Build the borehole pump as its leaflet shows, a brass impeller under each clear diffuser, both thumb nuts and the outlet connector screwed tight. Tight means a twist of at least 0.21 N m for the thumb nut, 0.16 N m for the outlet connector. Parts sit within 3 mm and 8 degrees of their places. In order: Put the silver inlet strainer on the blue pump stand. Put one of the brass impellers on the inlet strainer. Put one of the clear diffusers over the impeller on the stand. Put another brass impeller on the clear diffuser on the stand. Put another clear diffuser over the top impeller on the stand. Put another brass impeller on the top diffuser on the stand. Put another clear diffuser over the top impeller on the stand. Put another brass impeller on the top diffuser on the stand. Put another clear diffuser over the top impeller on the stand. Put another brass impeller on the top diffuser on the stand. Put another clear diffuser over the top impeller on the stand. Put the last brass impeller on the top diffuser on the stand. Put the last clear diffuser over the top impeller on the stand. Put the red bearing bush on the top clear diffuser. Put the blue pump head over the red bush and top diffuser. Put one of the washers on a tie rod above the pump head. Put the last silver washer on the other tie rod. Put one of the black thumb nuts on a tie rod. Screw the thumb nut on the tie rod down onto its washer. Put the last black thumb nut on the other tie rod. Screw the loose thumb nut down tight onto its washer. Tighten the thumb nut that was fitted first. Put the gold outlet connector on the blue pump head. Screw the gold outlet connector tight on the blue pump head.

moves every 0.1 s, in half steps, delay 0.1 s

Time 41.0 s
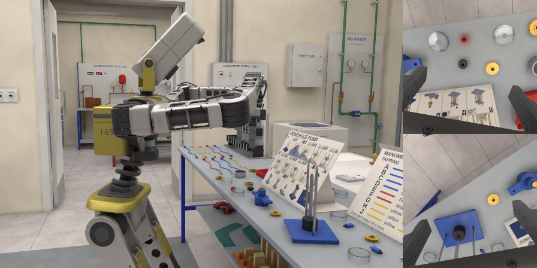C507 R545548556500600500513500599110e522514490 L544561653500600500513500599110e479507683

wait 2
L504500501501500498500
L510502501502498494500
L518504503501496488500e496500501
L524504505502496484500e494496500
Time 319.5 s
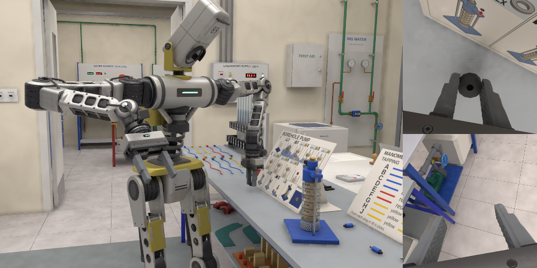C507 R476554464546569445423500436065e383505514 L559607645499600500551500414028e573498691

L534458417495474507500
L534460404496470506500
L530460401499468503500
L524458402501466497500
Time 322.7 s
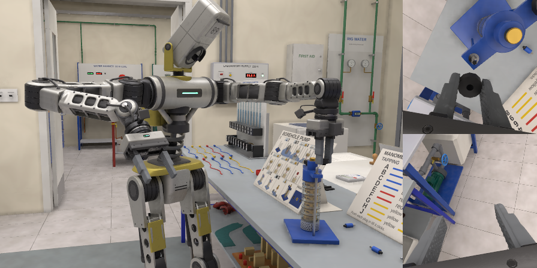C507 R476554464546569445423500436065e383505514 L591554509500600500585500553028e570504578

L496502509
L489504519e538502530
L487506522e538500534
L487506522e529506530
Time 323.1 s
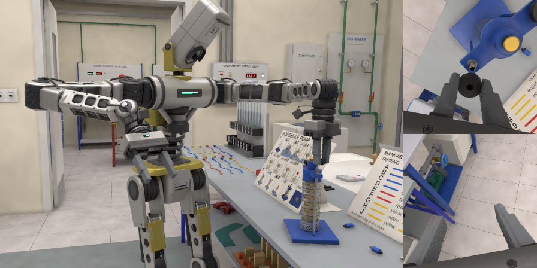C507 R476554464546569445423500436065e383505514 L589555512500600500585500553028e575504583

L491510514e516510519
L498516505e505510506
L500520500e500508504
L500522500
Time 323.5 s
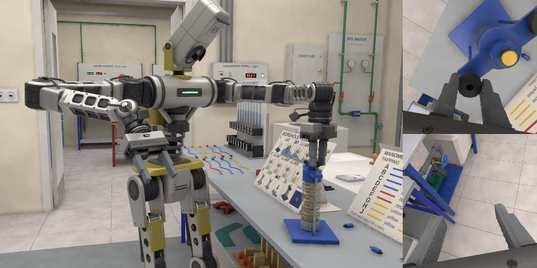C507 R476554464546569445423500436065e383505514 L588558514500600500585500553028e578506585

L500518500
L500512500
L500506500
hold
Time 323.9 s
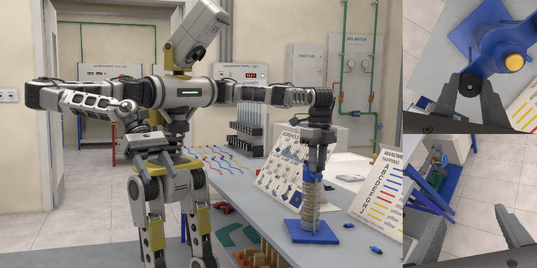C507 R476554464546569445423500436065e383504514 L588561514500600500585500553028e578507585

hold
L500502500500544500500
L500502500500588500500
L500502500500604500500
L500502500500604500500
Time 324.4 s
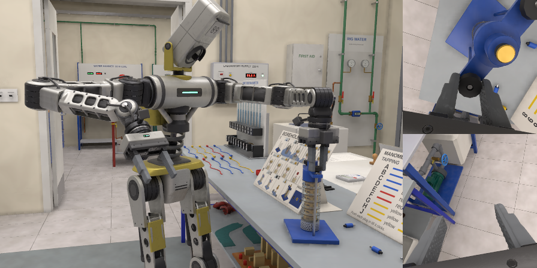C507 R476554464546569445423500436065e383504514 L588561514500600500599500514028e577508585

L501502502500606500500e502498504
L501502502500606500500
L501502502500606500500
L500502500500606500500
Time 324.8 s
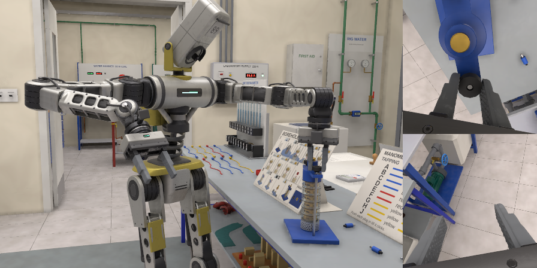C507 R476555464546569445423500436065e383505514 L588561514500600500579500439028e577508585

L500502500500604500500e499496498
L501502502500604500500
L501502502500606500500
L501502502500606500500
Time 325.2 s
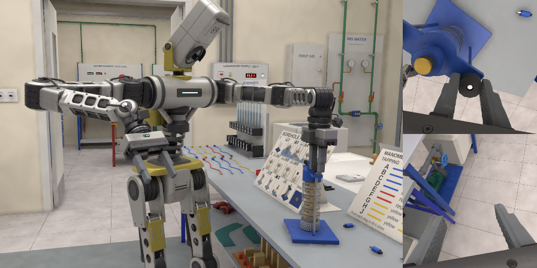C507 R476554464546569445423500436065e383505514 L588561514500600500512500401028e577507585

L500502500500606500500e499496498
L500502500500606500500
L500502500500606500500
L500502500500602500500
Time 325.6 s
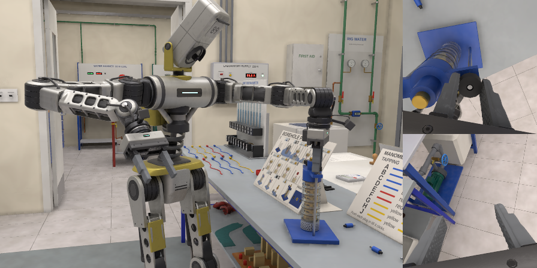C507 R476554464546569445423500436065e383505514 L588561514500600501438500422028e577507585

L500502500500584500500
L500502500500560500500
L500502500500532500500e501496502
hold
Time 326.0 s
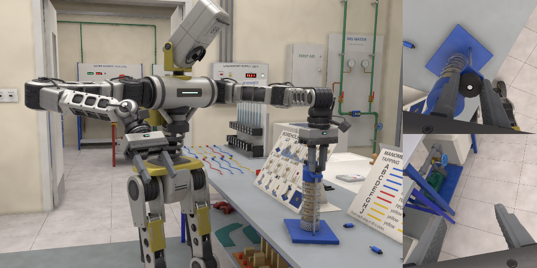C507 R476554464546569445423500436065e383505514 L588561514500600501406500466028e577507585

hold
L500502500500500500514
L500502500500500500509
hold
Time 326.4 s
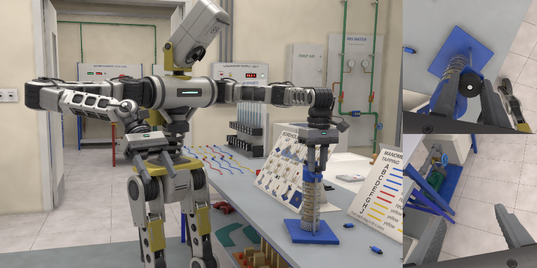C507 R476554464546569445423500436065e383505514 L588561514500600501405500469042e577507585

hold
L500500500500492500500
L502500499500454500500
L500500500500414500500
